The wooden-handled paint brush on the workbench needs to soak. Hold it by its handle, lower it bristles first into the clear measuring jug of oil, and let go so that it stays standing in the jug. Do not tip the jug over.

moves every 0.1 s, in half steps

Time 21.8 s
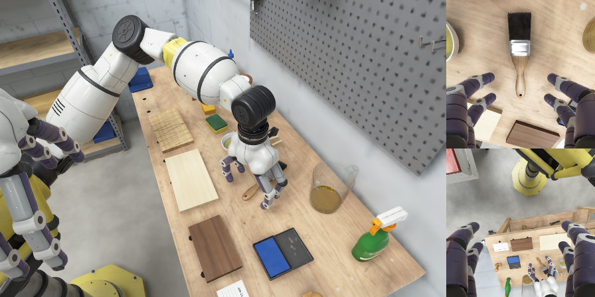C546 R415595315500600500477500597201t529383735i529616735m471616735r471384735e361566227 L515681381500600500569500428132t530579734i529422735m471421735r471577735e428584459

Lt500496501i500516500m500516500r500486500
Lt500498500i500502500m500503500r500498500
Lt500497500i500502500m500502500r500498500
Lt500491499i500509499m500509499r500491499
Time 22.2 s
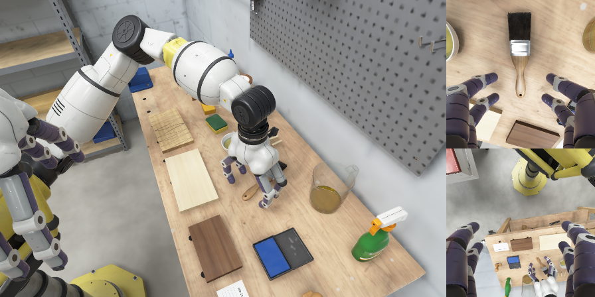C546 R415595315500600500477500597201t529383735i529616735m471616735r471384735e361566227 L515681381500600500569500428122t530576735i529429735m471428735r471572735e428584459

Lt500493500i500510500m500510500r500490500
Lt500489500i500512500m500512500r500488500
Lt500488500i500505500m500505500r500495500
Lt500489500i500505500m500505500r500495500
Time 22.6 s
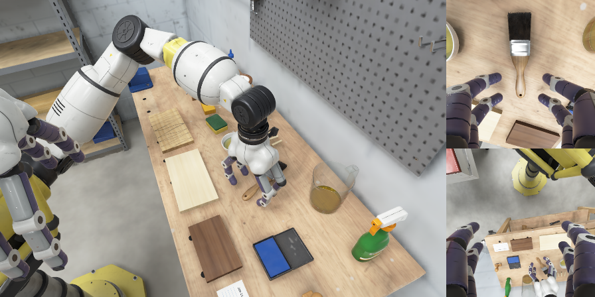C546 R415595315500600500477500597201t529383735i529616735m471616735r471384735e361566227 L515681381500600500569500428101t530567735i529440734m471439735r471561735e428584459

Lt500490500i500505500m500505500r500495500
Lt500495500m500505500r500495500
Lt500494499i500508499m500509499r500491499
Lt500499500i500501500m500502500r500498500
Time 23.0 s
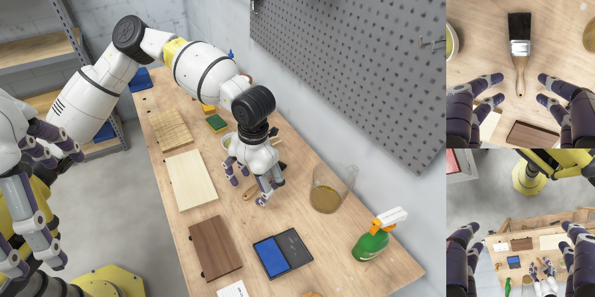C546 R415595315500600500477500597201t529383735i529616735m471616735r471384735e361566227 L515681381500600500569500428083t530554735i529446734m471446734r471554734e428584459

hold
Lt500492493i500508491m500508491r500492491
Lt500488486i500512486m500512485r500488485
Li500512483m500513480r500487480
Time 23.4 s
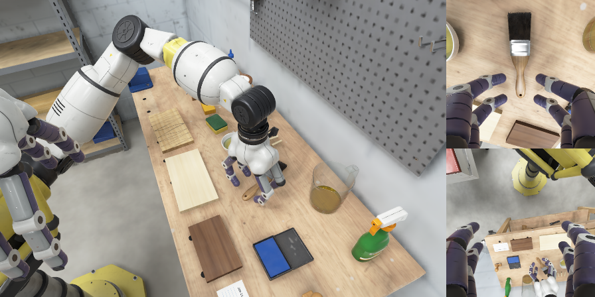C546 R415595315500600500477500597201t529383735i529616735m471616735r471384735e361566227 L515681381500600500569500428065t530546728i529455726m471456726r471544726e428584459

Lt500492487i500510484m500506488r500490484
Lt500497493i500504490m500504491r500496491
Li500504495m500503496r500497497
Lt500500498m500503497
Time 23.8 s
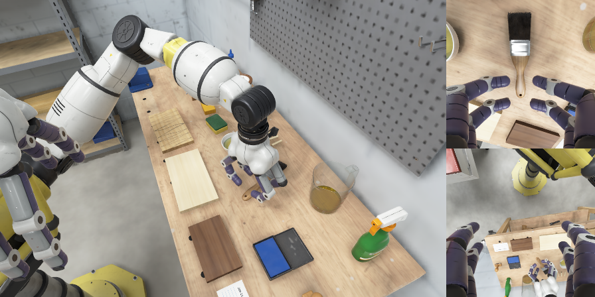C546 R415595315500600500477500597201t529383735i529616735m471616735r471384735e361566227 L515681381500600500569500428049t530539715i529464711m471464712r471535711e427584459

Lt500499497
Lt500497495
Lt500499499i500502499m500502499r500498499
Lt500498499i500500499m500501500r500500499
Lt500498499
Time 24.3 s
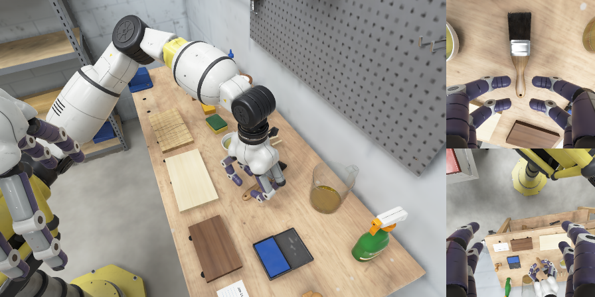C546 R415595315500600500477500597201t529383735i529616735m471616735r471384735e361566227 L515681381500600500569500428044t530536712i529466710m471466710r471534710e428584459

Li500499500m500499500r500501500
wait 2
L500502500
L501506502
L503510501
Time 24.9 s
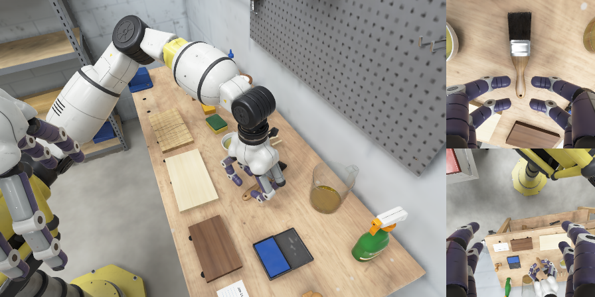C546 R415595315500600500477500597201t529383735i529616735m471616735r471384735e361566227 L515682382500600500569500428044t530535711i529466710m471465710r471534710e428584460

L503512501
L502512499
L500512500
L500512500
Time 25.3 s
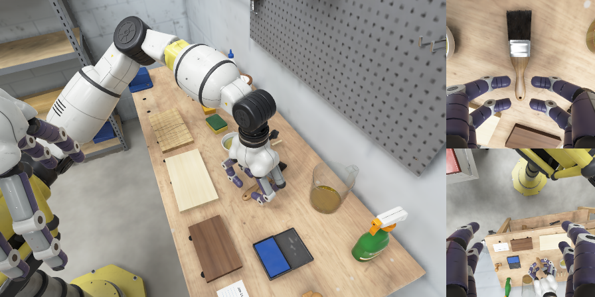C546 R415595315500600500477500597201t529383735i529616735m471616735r471384735e360566227 L515685382500600500569500428044t530535711i529466710m471465710r471534710e428584459

L500512500
L500512500
L498512501
L498512501
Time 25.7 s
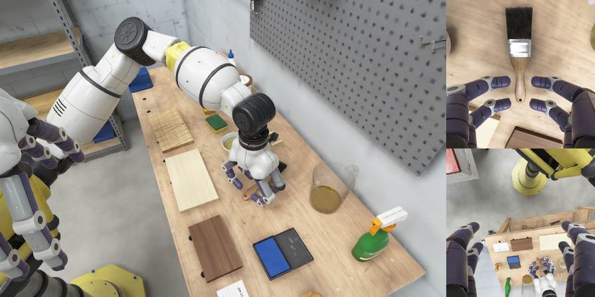C546 R415595315500600500477500597201t529383735i529616735m471616735r471384735e360566227 L515687382500600501569500427044t530535711i529466710m471465710r471534710e429585460

L498510501
L500510500
L500510500
L500512500
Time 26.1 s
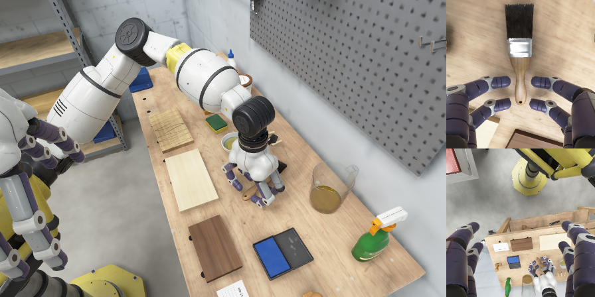C546 R415595315500600500477500597201t529383735i529616735m471616735r471384735e360566227 L515690382500600500569500428044t530535711i529466710m471465710r471534710e429586460

L501510502
L501508502
L500504500
L499504498
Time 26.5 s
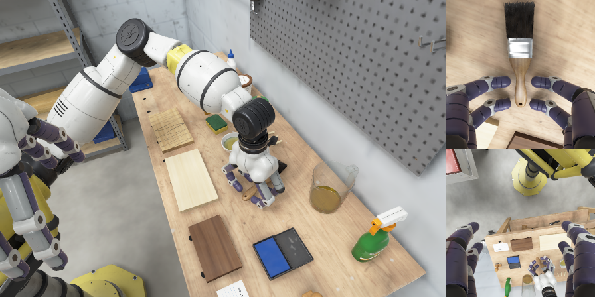C546 R415595315500600500477500597201t529383735i529616735m471616735r471384735e360566227 L515691382500600500569500428044t530535711i529466710m471465710r471534710e429586460

L500504500
hold
L500502500
L500504500
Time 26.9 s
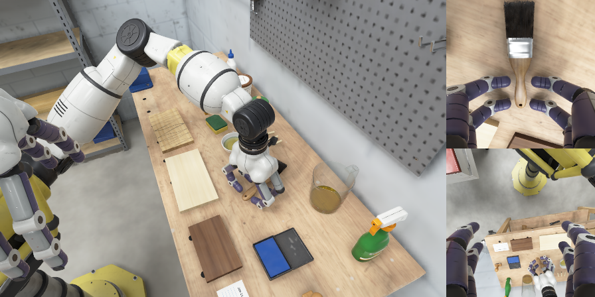C546 R415595315500600500477500597201t529383735i529616735m471616735r471384735e361566227 L515692382500600500569500428044t530535711i529466710m471465710r471534710e429586460

hold
L500504500
hold
L499502498
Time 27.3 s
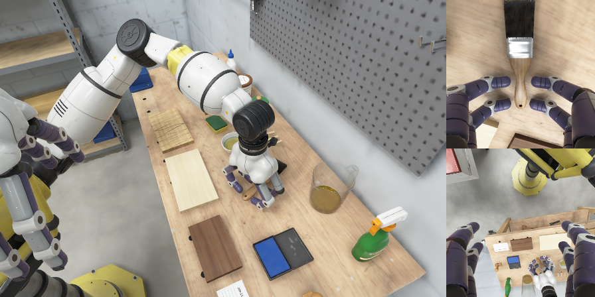C546 R415595315500600500477500597201t529383735i529616735m471616735r471384735e361566227 L515692382500600500569500428044t530535711i529466710m471465710r471534710e430587460

L500502500
hold
L500502500
hold
L500504500
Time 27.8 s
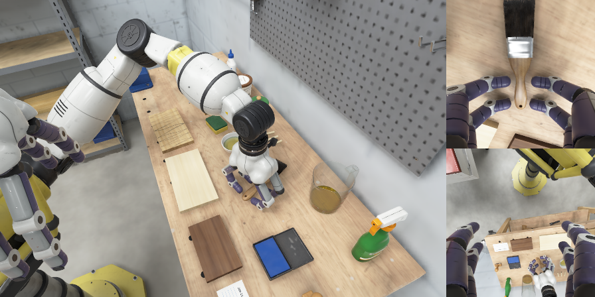C546 R415595315500600500477500597201t529383735i529616735m471616735r471384735e361566227 L515693382500600500569500428044t530535711i529466710m471465710r471534710e430587460

hold
L500500500
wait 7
L500502500
L500504500
Lt500499500i500501500m500501500r500499500
L500506500t500495500i500505500m500504500r500496500
L500504500
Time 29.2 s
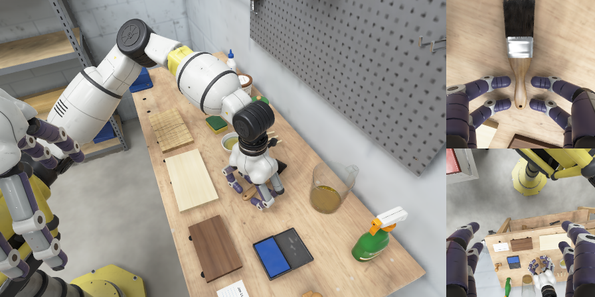C546 R415595315500600500477500597201t529383735i529616735m471616735r471384735e361566227 L515693382500600500569500428043t530534710i529466710m471465710r471534710e430587460

Lt500496500m500504500r500496500
Lt500497501i500504501m500504501r500496501
Li500504501m500504501r500496501
L500504500t500497500i500504500m500504500r500496500
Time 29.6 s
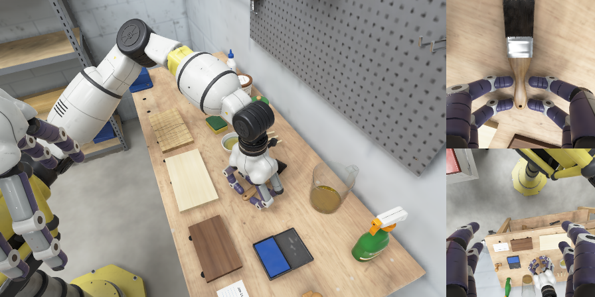C546 R415595315500600500477500597201t529383735i529616735m471616735r471384735e361566227 L515693382500600500569500427031t530529711i529472711m471471710r471528710e430587460

Lt500497500i500505500m500505500r500495500
Lt500496500i500505500m500505500r500495500
Li500505500m500500501r500500501
Lt500497500i500499500m500499500r500501500
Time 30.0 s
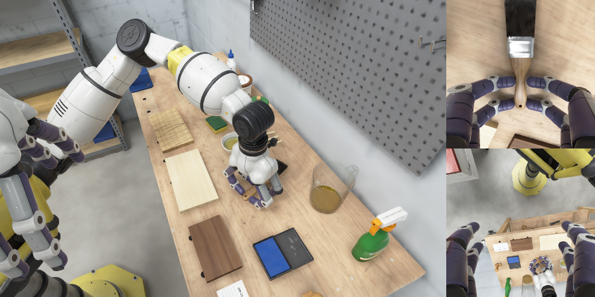C546 R415595315500600500477500597201t529383735i529616735m471616735r471384735e361566227 L515693381500600500569500428022t530525711i529477711m471474711r471525711e430587460

L501504502t500496500
Lt500496500i500498500
Lt500496500
Lt500500499i500504499m500503499r500497499
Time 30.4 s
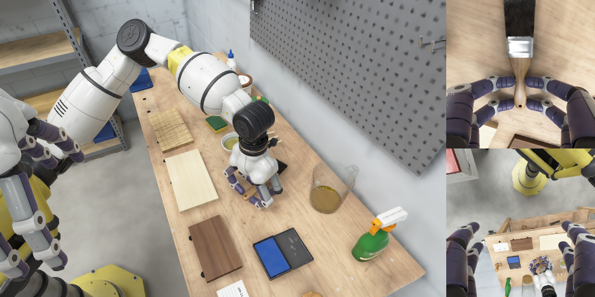C546 R415595315500600500477500597201t529383735i529616735m471616735r471384735e360566227 L515693382500600500569500427020t530521711i529476711m471473710r471526710e430587460

Lt500498497i500509496m500509496r500491496
Lt500494496i500514493m500514494r500486494
Lt500493496m500513494r500487494
L500502500
Lt500496498i500507497m500507497r500492497
